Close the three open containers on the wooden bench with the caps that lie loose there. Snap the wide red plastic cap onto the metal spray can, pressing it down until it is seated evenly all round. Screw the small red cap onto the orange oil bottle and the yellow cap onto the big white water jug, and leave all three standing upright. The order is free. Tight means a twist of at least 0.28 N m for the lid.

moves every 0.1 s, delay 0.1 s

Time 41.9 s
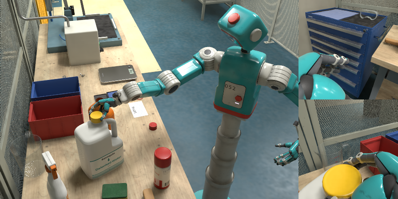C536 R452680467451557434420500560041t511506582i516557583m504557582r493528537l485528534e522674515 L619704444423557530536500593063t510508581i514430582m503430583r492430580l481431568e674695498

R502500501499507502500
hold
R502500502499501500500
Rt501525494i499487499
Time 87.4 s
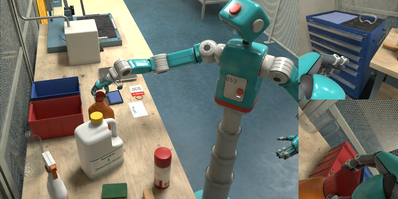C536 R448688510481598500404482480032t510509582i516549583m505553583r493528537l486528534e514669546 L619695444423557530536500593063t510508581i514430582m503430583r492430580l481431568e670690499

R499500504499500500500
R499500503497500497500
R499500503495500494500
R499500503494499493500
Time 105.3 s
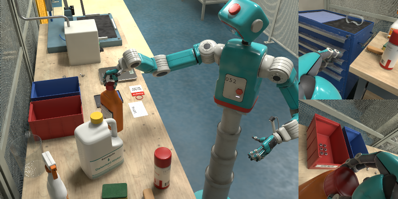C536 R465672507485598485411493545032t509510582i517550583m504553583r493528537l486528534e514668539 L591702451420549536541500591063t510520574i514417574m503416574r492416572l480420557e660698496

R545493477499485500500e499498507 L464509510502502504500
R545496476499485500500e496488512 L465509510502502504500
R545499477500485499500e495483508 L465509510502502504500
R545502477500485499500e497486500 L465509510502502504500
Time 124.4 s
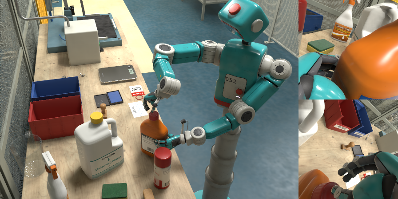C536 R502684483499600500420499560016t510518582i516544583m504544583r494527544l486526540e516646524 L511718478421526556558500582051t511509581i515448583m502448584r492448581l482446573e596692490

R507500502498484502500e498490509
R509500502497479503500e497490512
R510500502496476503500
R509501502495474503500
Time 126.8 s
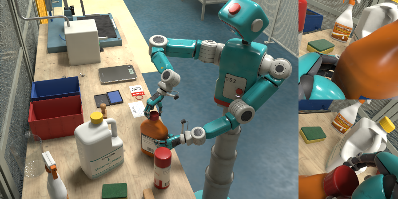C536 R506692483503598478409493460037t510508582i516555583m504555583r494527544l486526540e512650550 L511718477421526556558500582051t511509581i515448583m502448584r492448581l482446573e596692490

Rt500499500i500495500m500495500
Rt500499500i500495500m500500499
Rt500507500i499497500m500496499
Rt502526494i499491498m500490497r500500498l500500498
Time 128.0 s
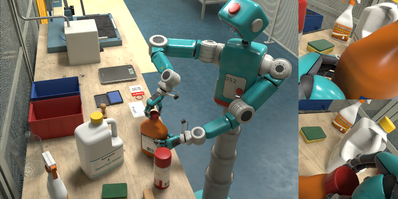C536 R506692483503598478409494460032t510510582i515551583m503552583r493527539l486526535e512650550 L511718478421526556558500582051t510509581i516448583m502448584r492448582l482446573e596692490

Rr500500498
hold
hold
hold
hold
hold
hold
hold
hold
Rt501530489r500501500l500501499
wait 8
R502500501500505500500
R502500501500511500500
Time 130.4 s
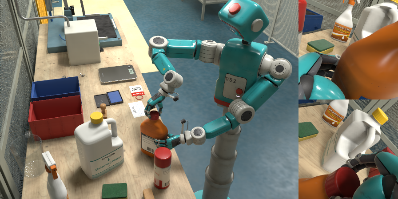C536 R506692484499598478403494478031t505510582i517550583m504553583r494528537l486527534e511649545 L511718478421526556558500582051t510509580i516448583m502448584r492448582l482446573e596692490

R501500501500514501500t510540480
R502500501500513501500t512539480
R502500501500513500500t514539480i496482494m496477490
R502500501500513500500e502497487
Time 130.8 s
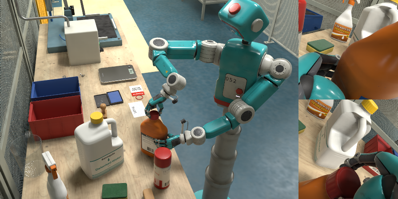C536 R506692484495598479400494497030t501511581i519549582m508553583r494528537l486528534e512649541 L511718478421526556558500581051t510509580i516448583m503448584r493448582l482446573e596692490

Rt517539479m497476489
R501501501500503501500
Rt519540479m502477490
R501500502
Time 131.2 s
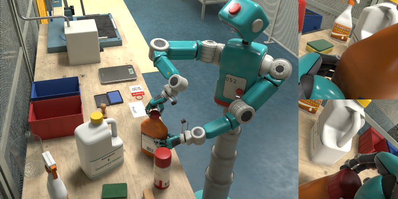C536 R506692483492598479400493506030t501510581i517548582m501552583r494528537l486528534e512648539 L511718478421526556558500581051t509509580i516448583m503448584r493448582l482446573e596692490

R501500502500502500500
R501500501500503500500
R501500501500505500500t517541478m503478491 Lt504468500i497524492r499509498
R501500501500506500500
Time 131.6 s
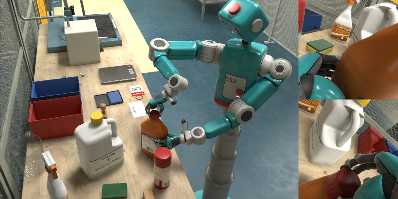C536 R506692484492598480400494507031t504509581i517548582m500552582r494528537l486528534e512648538 L511718478422526556558500581051t508509580i516448583m503448584r493447582l482446573e596692490

R501500501500506500500
Ri496481493m498478490
hold
Li500523493r501509498
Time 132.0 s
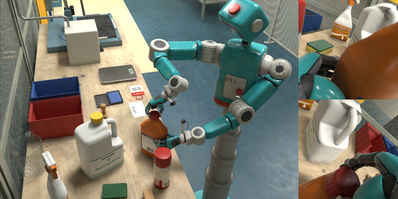C536 R506693484492598480401494512031t505510582i518548582m505552583r494528537l486528534e512648538 L511718478421526556558501581051t509509580i513448583m502448584r491448582l482446573e596692490

hold
Lt503476502i500518496m501510497r501507499
R502500501500498501500t516539480i496482494m499479491 Lt501492502i500506499m500504499r500502500
R502500501500494501500t516538482i496483495m499480492 Lt500501500i500499500m500499500r500499500l500499500
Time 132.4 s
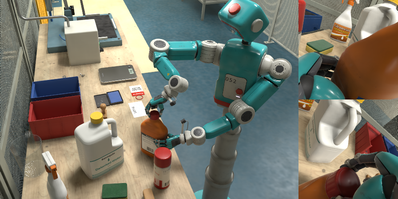C536 R506692484492598480401494512031t505510582i517548582m504552583r494528537l486528534e512648538 L511718478421526556558501581052t508509580i513448583m502447584r492447582l482446573e596692490

R501500501500491500500 Lt500503499i499497500m500497500r499497500l500498500
R501500501500491500500t514537483i497483495 Lt501505498i499496499m500495499r500496499l500497500
R501499501499494500500t508537484i498483495m500484494 Lt501510494i500479495m500479496r500479496l499485494
Rt503536484i499484495m500486495 L505498500t501513491i501466484m501466483r500467486l498476485
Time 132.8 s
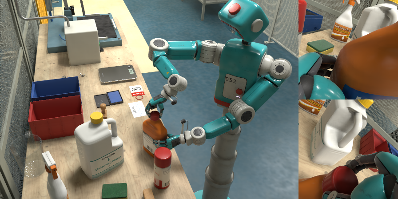C536 R506693484494598479400494499031t518509582i514550583m503549582r494528537l486528534e512649541 L511718478421526556558500582062t509513579i513441583m502441584r491442581l482443573e596692490

Rt499536485 L508498498500499500500t501511491i501469483m501471485r501473487l498479485
Rt495534486 L511497496t501505494i501487491m500488491r501489493l500489490
R503498500500500500500 L518496494500498500500t500500499i500501500m500501500r500499498
Rt494534486 L524495492500498499500i500505504r500501501l500498497
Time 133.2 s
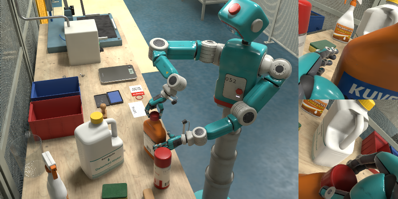C536 R506693484494598479400493498030t520510582i514551583m502549582r494528537l486528534e512649541 L514718476421526555557500582063t510525570i514411569m503412571r492414570l481422560e602695486

R502499501t494534486 L528494490500498500500t500498502r500501500
Rt493534486 L531493490501498500500i500502501
L534491493500497499500
R501499501t493530489i500485497m501487496 L537491496499497497500
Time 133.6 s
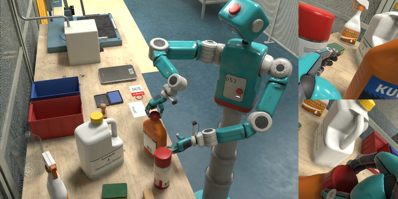C536 R506693484494598479400493498031t515510582i514551583m502550582r494528537l486528534e512649541 L525716471419526552554500584063t510523572i514415572m503415573r492415571l481421559e615689468

Rt494525492i500488498m502489497 L536488500499498497500l499498497
L533487501499498497500
Rt498528491i499487497m501486496 L525489502
Rt502531489i498485496m500483494 L516493502500500499500
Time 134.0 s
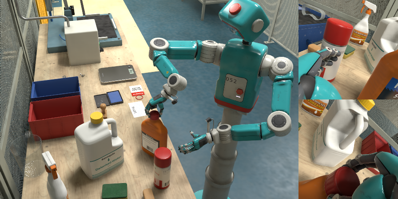C536 R506693484494598479400494498032t507510582i516551583m504553583r494528537l486528534e512649541 L539711470418531548550499586063t510522572i514416572m503415573r492415570l481420558e626682460

Rt504534487i498483495m499481493 L509496501
hold
Rt505534487i499484496
hold
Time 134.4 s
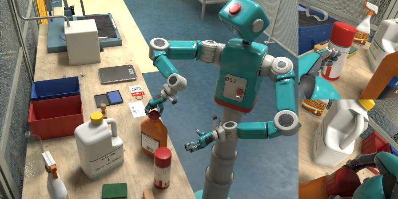C536 R506693484494598479400494498032t507510582i515550583m503552583r494528537l486528534e512649541 L542710470418531548551499586063t510522572i514416572m503415573r492415570l481420558e628681459

hold
hold
L502499501
L502498501
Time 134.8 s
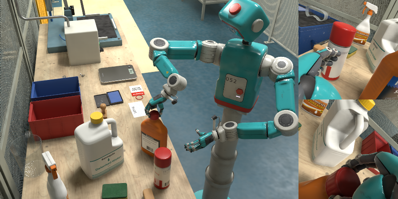C536 R506693484494598479400494498032t507510582i515550583m503552583r494528537l486528534e512649541 L542710470418531548551499586063t510522572i514416572m503415573r492415570l481420558e628681459

hold
hold
Rt506534486
hold
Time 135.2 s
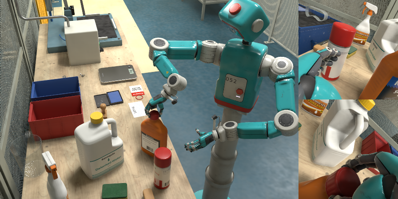C536 R506693484494598479400494498032t507510582i515550583m503552583r494528537l486528534e512649541 L542710470418531548551499586063t510522572i514416572m503415573r492415570l481420558e628681459

hold
R502497500
R502494500
R502489500499499500500
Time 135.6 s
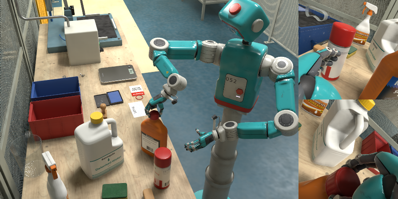C536 R506692484494598479400494498032t508510582i515550583m503552583r494528537l486528534e512649541 L542710470418531548551499586063t510522572i514416572m503415573r492415570l481420558e628681459

R502482501
R502474503500500500500
R498467505500500500500
R491467507
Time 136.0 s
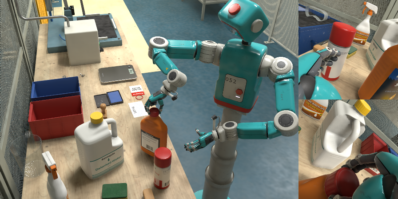C536 R506685484495598479400494497032t508510582i515550583m503552583r494528537l486528534e512646544 L542710470418531548551499586063t510522572i514416572m503415573r492415570l481420558e628681459

R482471510500499500500
R473475513500498500500
R466480517500497501500
R461486520500497501500t506534486
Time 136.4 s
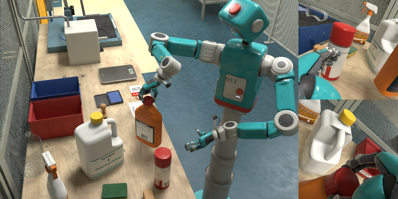C536 R496674488496598478400495495032t508510582i515550583m503552583r494528537l486528534e512645552 L542710470418531548551499586063t510522572i514416572m503415573r492415570l481420558e628681459

R458490521500497500500
R457493521500496500500
R457497522500496501500
R458499522500496501500
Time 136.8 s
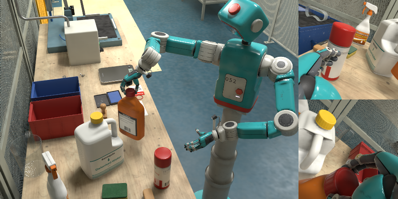C536 R477672497497598478401495490032t510510582i515550583m503552583r494528537l486528534e513648558 L542710470418531548551499586063t510522572i514416572m503415573r492415570l481420558e628681459

R458501522500497501500e500498497
R458505521500497501500e498497491
R462508519500497501500e497499486
R469513517500497500500e496501482
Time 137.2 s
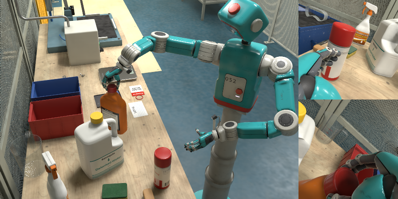C536 R458675506498598478401494485032t510510582i515550583m503552583r494528537l486528534e513648557 L542710470418531548551499586063t510522572i514416572m503415573r492415570l481420558e628681459

R477516513e496504481
R485520509500499501500e497505482
R493521505
R499518502
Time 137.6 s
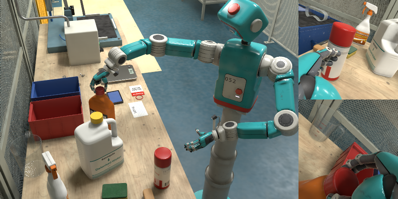C536 R447684511498598478402494483032t510510582i515550583m503552583r494528537l486528534e512650552 L542710470418531548551499586063t510522572i514416572m503415573r492415570l481420558e628681459

R503514501
R505508501t503534486
R506502501
hold
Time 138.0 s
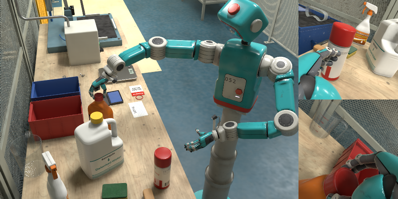C536 R447690511498598478402494482032t510510582i515550583m503552583r494528537l486528534e512652551 L542710470418531548551499586063t510522572i514416572m503415573r492415570l481420558e628681459

R504497501
hold
hold
R505497501500499500500
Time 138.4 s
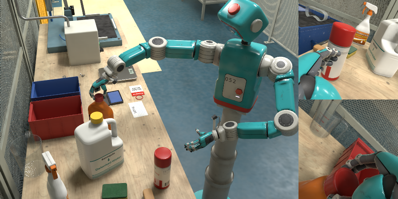C536 R447690511498598478402494483032t509510582i515550583m503552583r494528537l486528534e512652551 L542710470418531548551499586063t510522572i514416572m503415573r492415570l481420558e628681459

R505498501
R504500501
R504501501
R504501501
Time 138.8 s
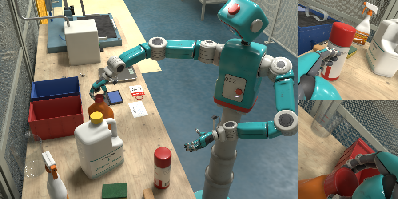C536 R447692511498598478402494482032t509510582i515550583m503552583r494528537l486528534e512652551 L542710470418531548551499586063t510522572i514416572m503415573r492415570l481420558e628681459

R504501502
R504500502
hold
hold
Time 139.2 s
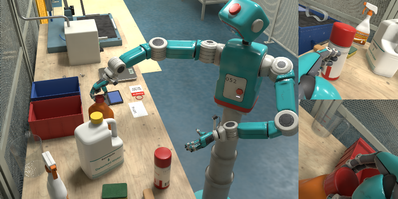C536 R447692511498597478402494482032t509510582i516550583m503552583r494528537l486528534e512653551 L542710470418531548551499586063t510522572i514416572m503415573r492415570l481420558e628681459

hold
R503497501
hold
hold
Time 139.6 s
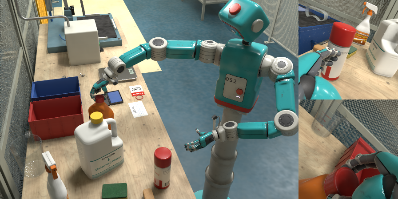C536 R447692511498598478402494482032t509510582i516550583m503552583r494528537l486528534e512652551 L542710470418531548551499586063t510522572i514416572m503415573r492415570l481420558e628681459

hold
hold
R504496501
hold
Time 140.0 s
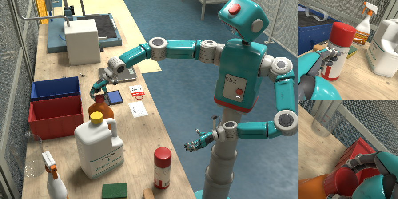C536 R447692511498598478402494482032t509510582i516550583m503552583r494528537l486528534e512652551 L542710470418531548551499586063t510522572i514416572m503415573r492415570l481420558e628681459

hold
hold
R504499500t501527492i498488497m501486496
R504501501t500510499i499496499m501495499
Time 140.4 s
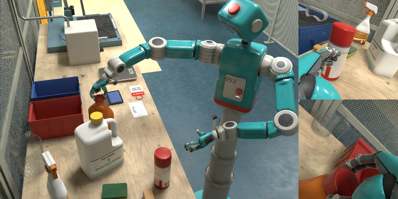C536 R447692511498598478402494482032t509510582i515550583m503552583r494528537l486528534e512652551 L542710470418531548551499586063t510522572i514416572m503415573r492415570l481420558e628681459

R504502501t500499500i500501500m500501500
Rt500497500i500503500m499503500
Rt500496499i500505500m499505500
Rt500485499i500517500m500517500r500499503l500499502
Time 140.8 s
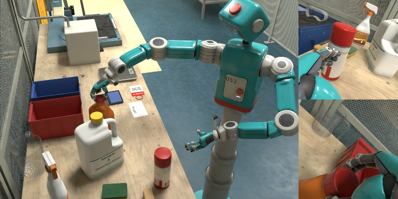C536 R447693511498597478402494482037t510506582i515553583m503554583r494528537l486528534e512653551 L542710470418531548551499586063t510522572i514416572m503415573r492415570l481420558e628681459

Rt500485499i500518499m501513500r500499502
Rt500491499i500512498m501508499r500499504l500499503
Rt500499500i500501500
Rt500502501i500497501r500500503l501499502
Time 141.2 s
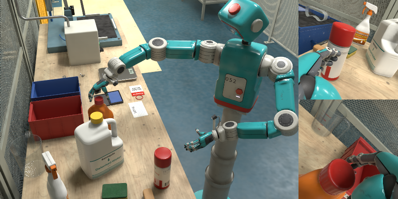C536 R447693511498598478402494482063t510493581i515570582m504567582r494527540l485527536e512653551 L542710470418531548551499586063t510522572i514416572m503415573r492415570l481420558e628681459

Rr500499503l501499502
hold
Rt500501500m500500501r500500501l500500501
Rl500500501
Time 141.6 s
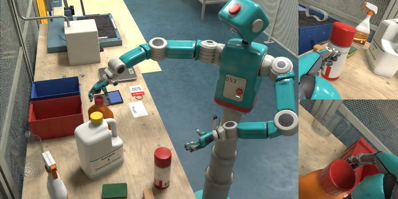C536 R447693511498598478402494482062t510495582i515567583m504566582r494526543l486526539e512653551 L542710470418531548551499586063t510522572i514416572m503415573r492415570l481420558e628681459

hold
hold
hold
hold
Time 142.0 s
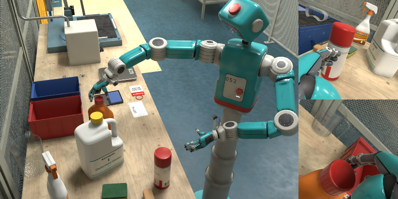C536 R447693511498598478402494482062t510495582i515567583m504567583r494527543l486526539e512653551 L542710470418531548551499586063t510522572i514416572m503415573r492415570l481420558e628681459

R503498501
hold
hold
hold
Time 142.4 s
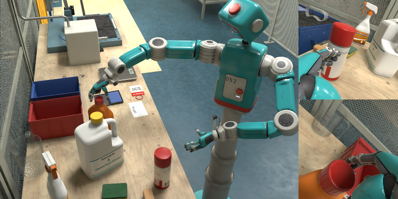C536 R447693511498598478402494482062t510495582i515567583m504567583r494527543l486526539e512653551 L542710470418531548551499586063t510522572i514416572m503415573r492415570l481420558e628681459

R504496500
R504492500
R504486501
R504480501
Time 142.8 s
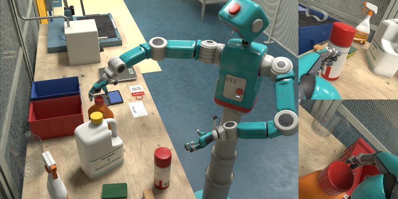C536 R447691511498598478402494482062t510495582i515567583m504567583r494527543l486526539e512652552 L542710470418531548551499586063t510522572i514416572m503415573r492415570l481420558e628681459

R506474501
R509471502
R513470504
R516471505
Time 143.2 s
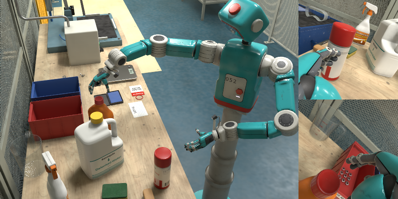C536 R449680512498598478402494482062t510495582i515567583m504567583r494527543l486526539e512649555 L542710470418531548551499586063t510522572i514416572m503415573r492415570l481420558e628681459

R516475505
R515480504
R512486503
R508490502
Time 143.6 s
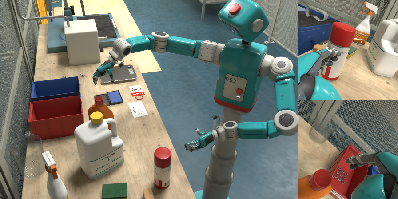C536 R455670513498598478402494482062t510495582i515567583m504567583r494527543l486526539e514648560 L542710470418531548551499586063t510522572i514416572m503415573r492415570l481420558e628681459

hold
hold
hold
hold
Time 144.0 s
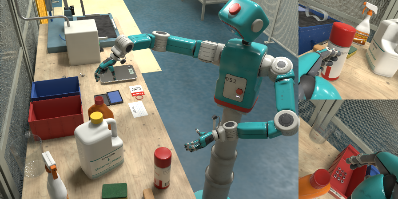C536 R456669514498598478402494482062t510495582i515567583m504567583r494527543l486526539e514648560 L542710470418531548551499586063t510522572i514416572m503415573r492415570l481420558e628681459

hold
hold
hold
hold
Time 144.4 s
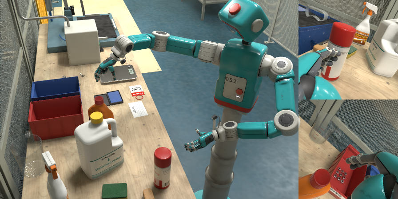C536 R456669514498598478402494482062t510495582i515567583m504567583r494527543l486526539e514648560 L542710470418531548551499586063t510522572i514416572m503415573r492415570l481420558e628681459

hold
hold
hold
hold
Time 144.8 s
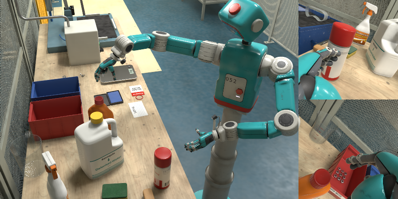C536 R456669514498598478402494482062t510495582i515567583m504567583r494527543l486526539e514648560 L542710470418531548551499586063t510522572i514416572m503415573r492415570l481420558e628681459

done
